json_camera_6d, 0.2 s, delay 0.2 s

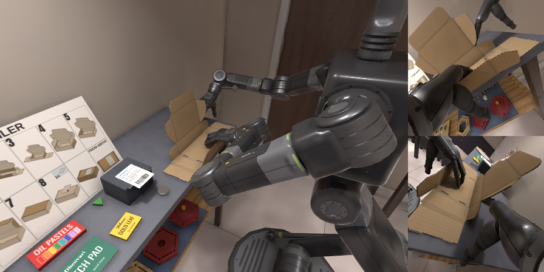R 14 -79 1101, -9 89 45, -58 32 -75, 96, tips 16 -28 116, 22 136 105, 5 154 102, -18 145 98, -40 121 87. L 73 52 953, -23 70 68, 81 53 -27, 96, tips 15 12 123, 21 -106 124, 4 -105 125, -13 -107 121, -28 -103 103. Base. Camera 1364, 1 -84 -55
{"right": {"position": [0.014, -0.079, 1.101], "rotation": [0.811, 0.328, -0.485, -0.578, 0.317, -0.752], "gripper": 0.096, "thumb": [0.016, -0.028, 0.116], "index": [0.022, 0.136, 0.105], "middle": [0.005, 0.154, 0.102], "ring": [-0.018, 0.145, 0.098], "little": [-0.040, 0.121, 0.087]}, "left": {"position": [0.073, 0.052, 0.953], "rotation": [0.543, -0.483, 0.687, 0.807, 0.527, -0.267], "gripper": 0.096, "thumb": [0.015, 0.012, 0.123], "index": [0.021, -0.106, 0.124], "middle": [0.004, -0.105, 0.125], "ring": [-0.013, -0.107, 0.121], "little": [-0.028, -0.103, 0.103]}, "base": [0.000, 0.000, 0.000]}

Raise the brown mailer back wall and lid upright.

{"right": {"position": [0.025, -0.075, 1.094], "rotation": [0.836, 0.306, -0.455, -0.540, 0.316, -0.780], "gripper": 0.096, "thumb": [0.016, -0.028, 0.116], "index": [0.026, 0.142, 0.099], "middle": [0.005, 0.154, 0.102], "ring": [-0.018, 0.144, 0.097], "little": [-0.040, 0.122, 0.086]}, "left": {"position": [0.074, 0.057, 0.956], "rotation": [0.552, -0.481, 0.681, 0.808, 0.511, -0.294], "gripper": 0.096, "thumb": [0.015, 0.012, 0.124], "index": [0.021, -0.107, 0.124], "middle": [0.008, -0.099, 0.126], "ring": [-0.013, -0.107, 0.121], "little": [-0.028, -0.104, 0.102]}, "base": [0.000, 0.000, 0.000]}
